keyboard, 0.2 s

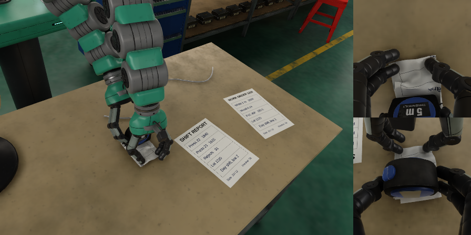R -29 567 498, 45 69 -57, -78 -1 -63, 64, tips 0 -43 145, 12 38 147, -12 39 147. L 15 583 436, 14 97 -17, -88 5 -47, 33, tips 0 26 146, 12 -25 147, -12 -25 147. Camera 602, 10 70 71, 99 -14 0

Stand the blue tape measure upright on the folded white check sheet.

R> x15 L> z3 thumb 0 1 -1
